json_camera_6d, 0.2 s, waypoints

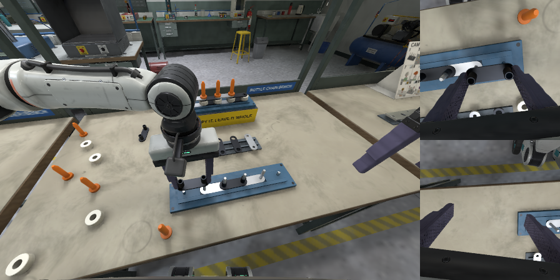R 390 54 294, 0 69 72, -100 0 0, 128. L -49 111 388, 0 69 72, -98 14 -13, 79. Base. Camera 448, 0 -69 -72
{"right": {"position": [0.390, 0.054, 0.294], "rotation": [-0.001, 0.723, -0.691, -1.000, -0.001, 0.000], "gripper": 0.128}, "left": {"position": [-0.049, 0.111, 0.388], "rotation": [0.193, 0.709, -0.678, -0.981, 0.142, -0.131], "gripper": 0.079}, "base": [0.000, 0.000, 0.000]}

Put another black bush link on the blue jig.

{"right": {"position": [0.390, 0.054, 0.294], "rotation": [-0.001, 0.723, -0.691, -1.000, -0.001, 0.000], "gripper": 0.128}, "left": {"position": [-0.049, 0.112, 0.390], "rotation": [0.193, 0.709, -0.678, -0.981, 0.142, -0.130], "gripper": 0.066}, "base": [0.000, 0.000, 0.000]}
